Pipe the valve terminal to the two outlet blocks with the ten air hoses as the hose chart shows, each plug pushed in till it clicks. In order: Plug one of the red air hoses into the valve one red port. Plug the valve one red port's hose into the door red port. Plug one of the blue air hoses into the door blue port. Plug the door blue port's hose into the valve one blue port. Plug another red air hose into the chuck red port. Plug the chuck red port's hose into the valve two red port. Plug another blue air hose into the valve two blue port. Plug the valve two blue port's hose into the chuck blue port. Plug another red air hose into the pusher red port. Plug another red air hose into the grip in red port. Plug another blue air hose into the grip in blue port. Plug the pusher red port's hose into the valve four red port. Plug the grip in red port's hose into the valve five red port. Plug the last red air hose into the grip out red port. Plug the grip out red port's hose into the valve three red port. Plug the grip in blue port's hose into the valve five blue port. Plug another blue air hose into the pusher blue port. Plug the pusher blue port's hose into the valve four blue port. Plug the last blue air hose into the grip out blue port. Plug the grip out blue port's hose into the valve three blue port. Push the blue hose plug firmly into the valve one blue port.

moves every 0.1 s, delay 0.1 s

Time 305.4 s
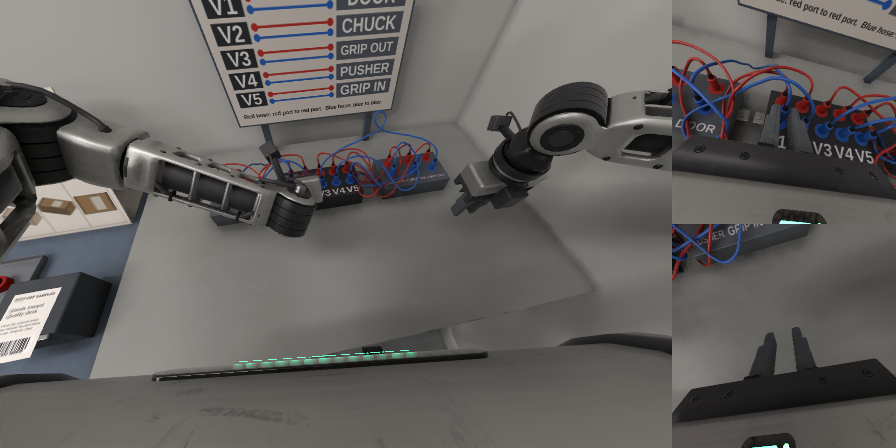C557 R562594315497599514598500520023e622526266 L472598341483553583598500520012e416537298 E497557

hold
hold
L499502500
L499504500500500501500
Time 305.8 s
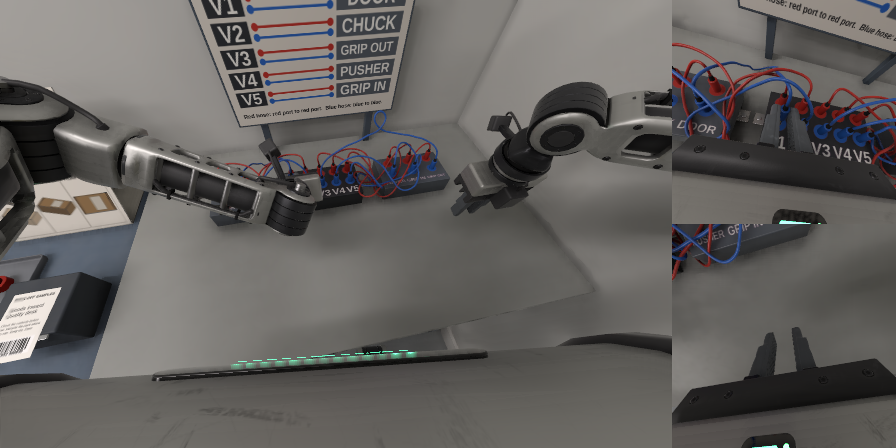C557 R562594315497599514598500520023e622526266 L472598341483553583598500520012e416537298 E497557

L499505500
L500505500
L501506500
L500506500
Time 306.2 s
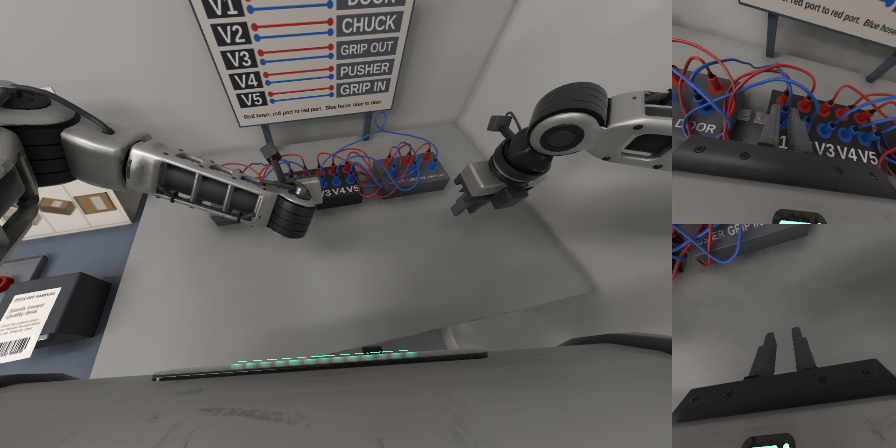C557 R562594315497599514598500520023e622526266 L472600341482553583598501521012e417539298 E497557

L500506499
L500507499
L500508500500500500500
L500508500
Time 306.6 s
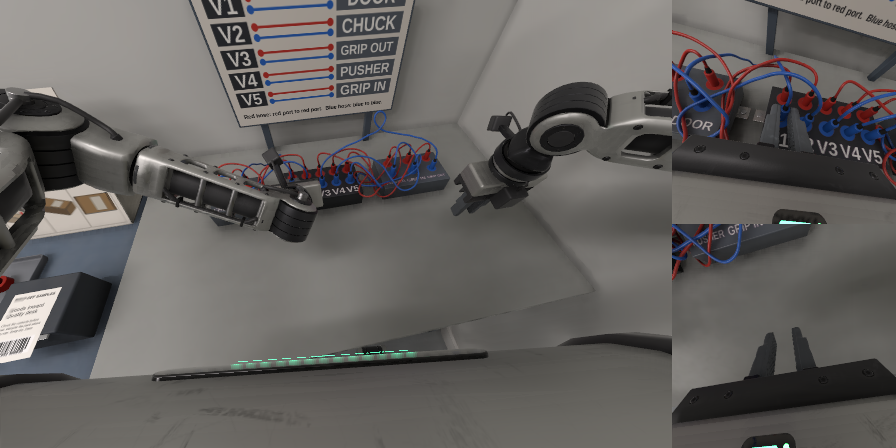C557 R562594315497599514598500520023e622526266 L472602341482552584598500521012e417540298 E497557

L500509499
L500511499
L500512499
L500511499
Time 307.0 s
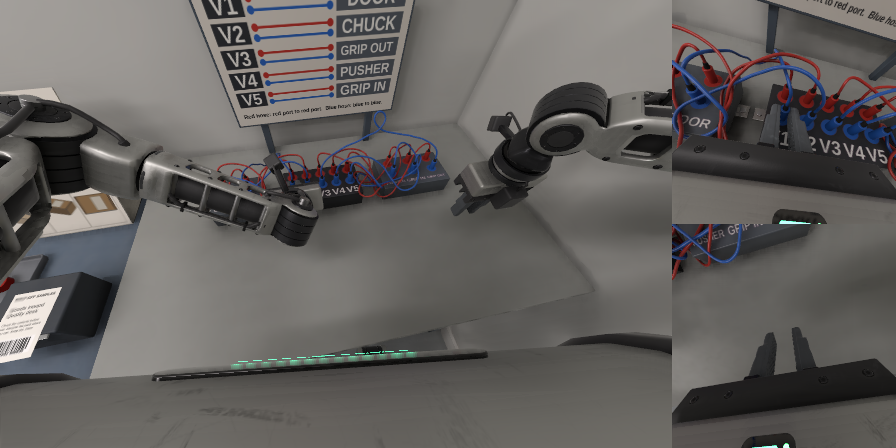C557 R562594315497599514598500520023e622526266 L472604342482551584598500521012e418542298 E497557

L500501500498500500500
hold
hold
hold
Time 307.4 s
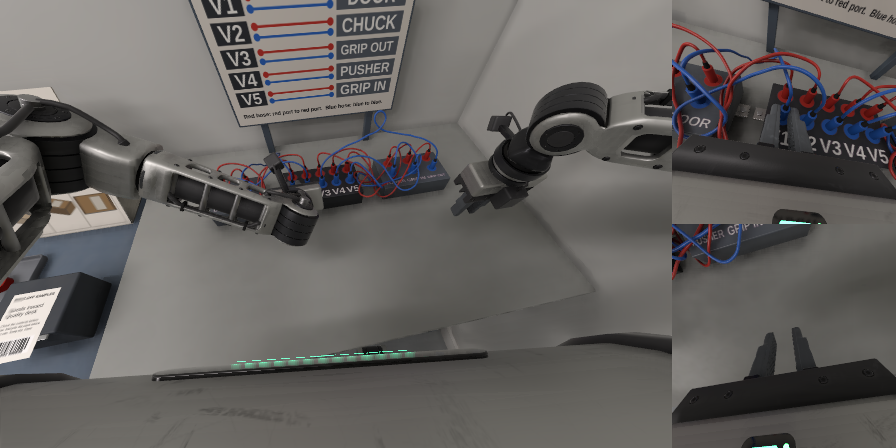C557 R562594315497599514598500520023e622526266 L472604341482552583598501521012e418542298 E497557

hold
hold
L500499500499501499500
L500498500
hold
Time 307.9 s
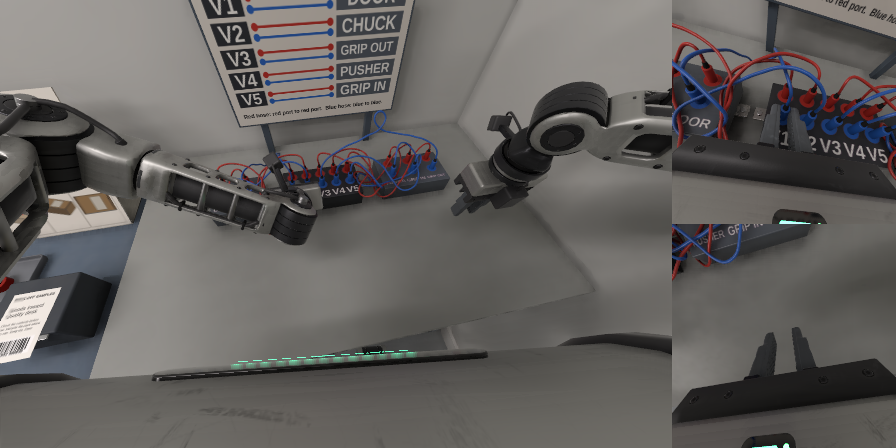C557 R562594315497599514598500520023e622526266 L472604341483553583598500520012e417541298 E497557

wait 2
L500500500
L500502500
L500504500
L500505500
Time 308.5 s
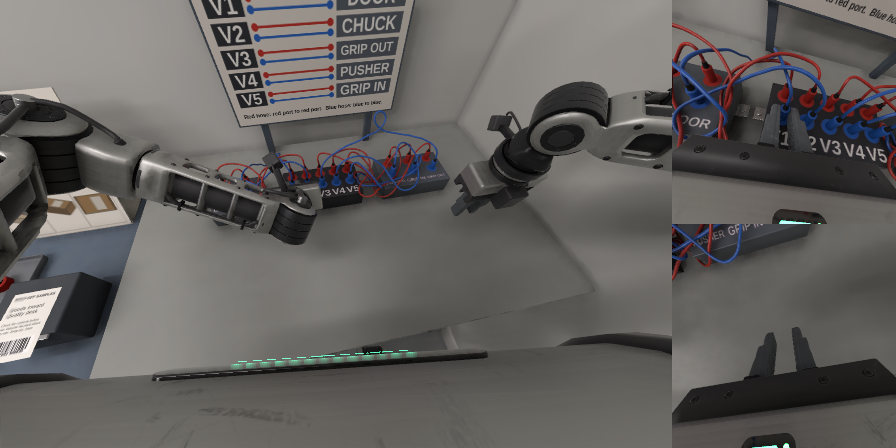C557 R562594315497599514598500520023e622526266 L472604341483552584598500520012e417542298 E497557

hold
hold
L500504500499500500514
L500501498498500500511
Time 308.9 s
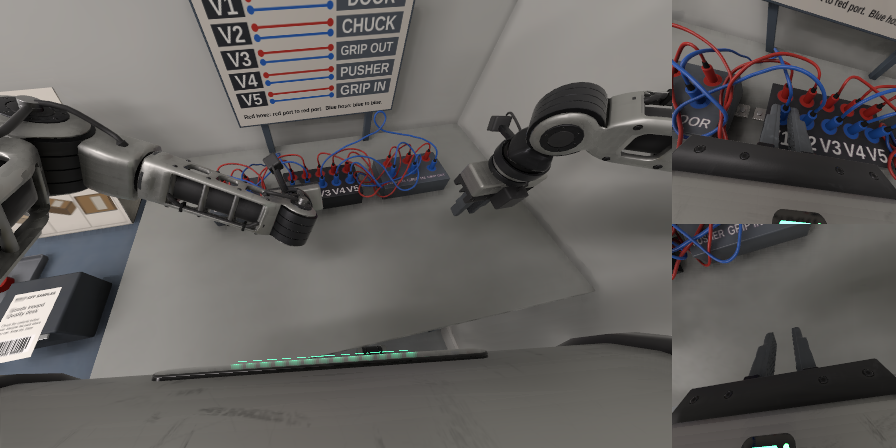C557 R562594315497599514598500520023e622526266 L472604341483553583598500520026e418542298 E497557

L503492489499500500500
L506482477
L506474467
L503468463499499500500
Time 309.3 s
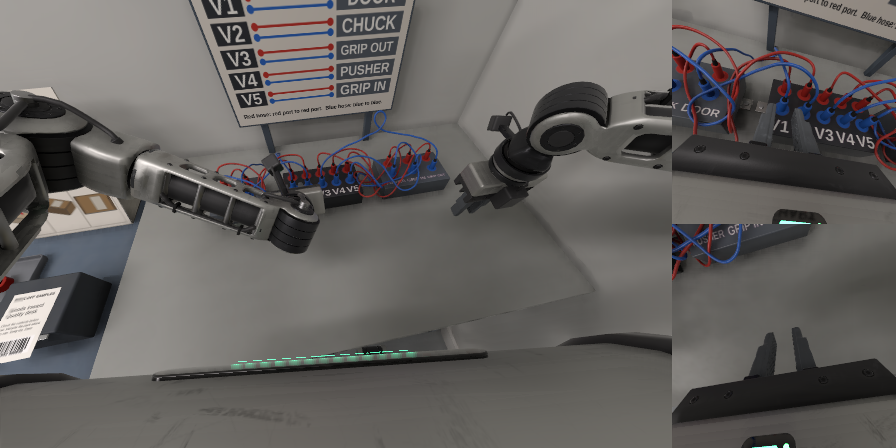C557 R562594315497599514598500520023e622526266 L474595330483553583598500520023e418540298 E497557

L499462466498499500500
L495457474
L487453488498499500500e484469497
L478452501497499500500e472453490
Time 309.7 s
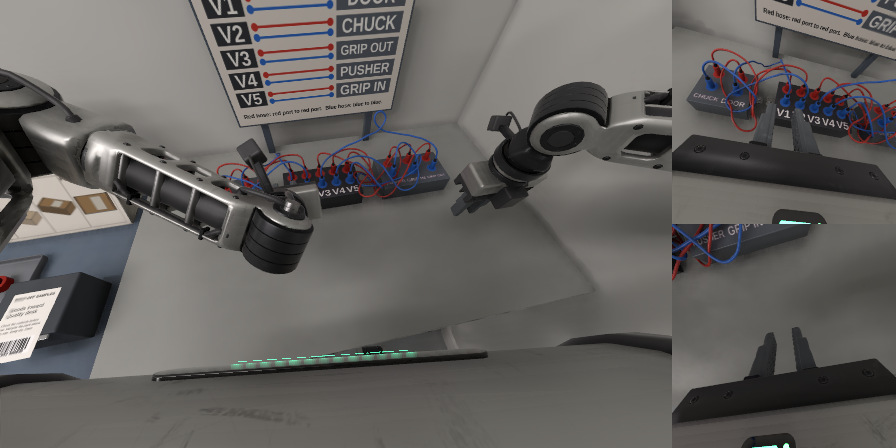C557 R562594315497599514598500520023e621526266 L471578321483555581598500521023e414531298 E497557

L470456512497499500500e461455479
L465463519497499499500e453467469
L461473524497499499500
L458480527498499499500
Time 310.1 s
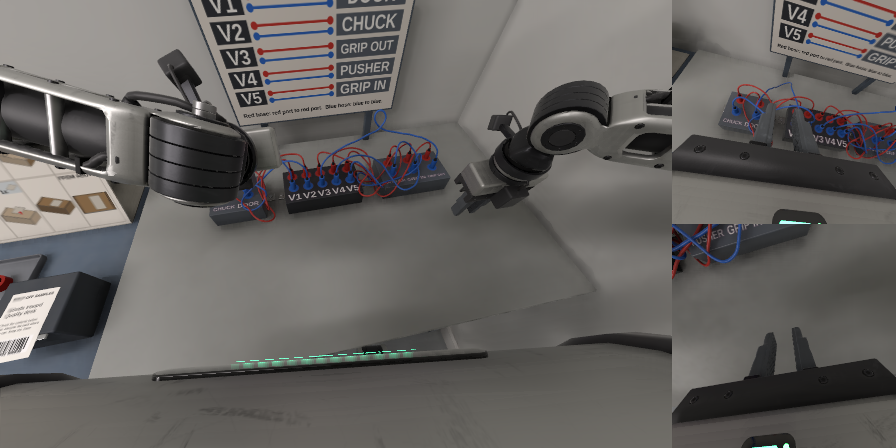C557 R562594315497599514598500520023e622526266 L454561330482560578598500522023e395516285 E497557

L455488528498500500500e460504461
L453493530497500500500
L453497530497499499500
L456499529498499499500
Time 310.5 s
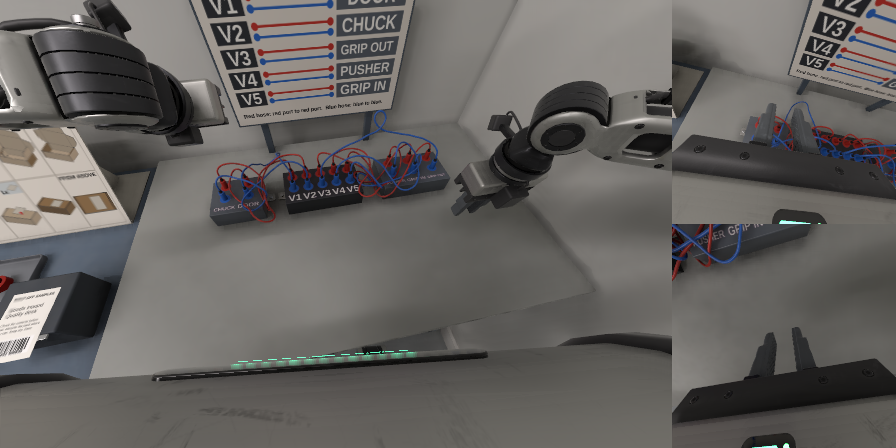C557 R562594315497599514598500520023e622526266 L436558341482563576597500523023e381518270 E497557

L457501528499500500500
L458504527498500500500
L464506524
L473506519
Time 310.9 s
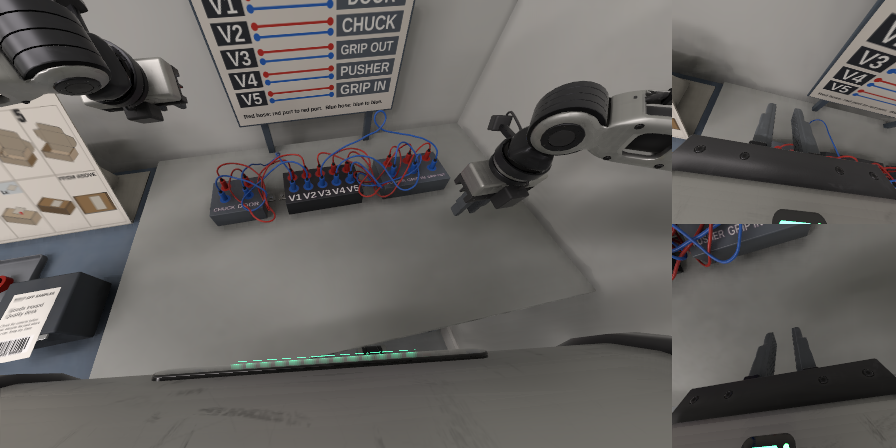C557 R562594315497599514598500520023e622526266 L417560354482565574597501523023e376520262 E497557

L485504511500500500500
hold
hold
hold
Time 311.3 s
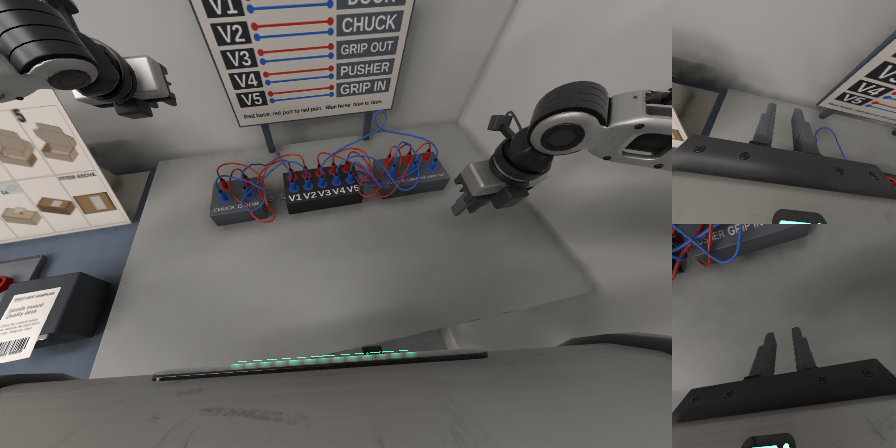C557 R562594315497599514598500520023e622526266 L415561356482565574597500523023e376521262 E497557

hold
hold
hold
hold
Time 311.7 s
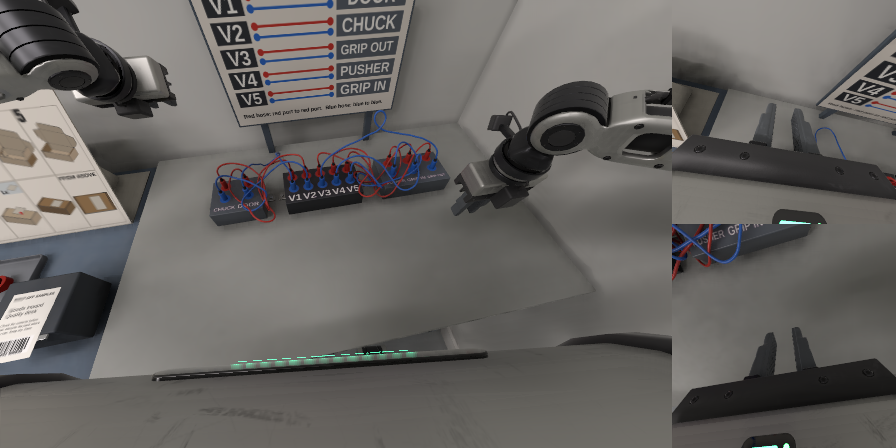C557 R562594315497599514598500520023e622526266 L415561356482565574597500523023e376521262 E497557

hold
hold
hold
hold
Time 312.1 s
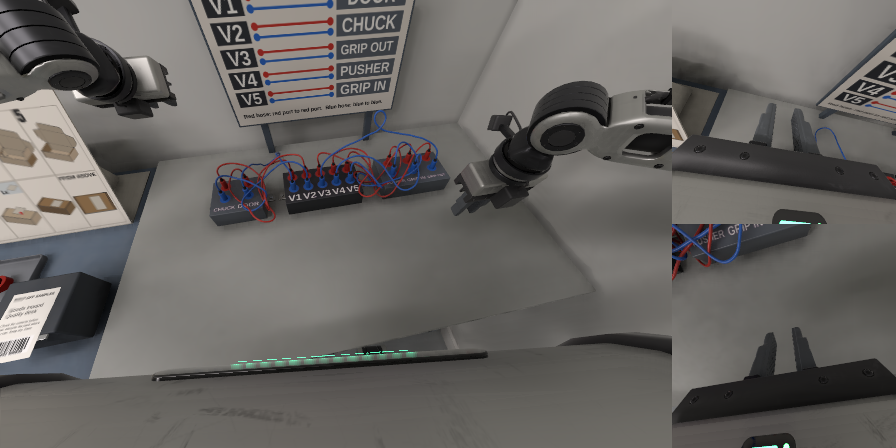C557 R562594315497599514598500520023e622526266 L415561356482565574597500523023e376521262 E497557

done
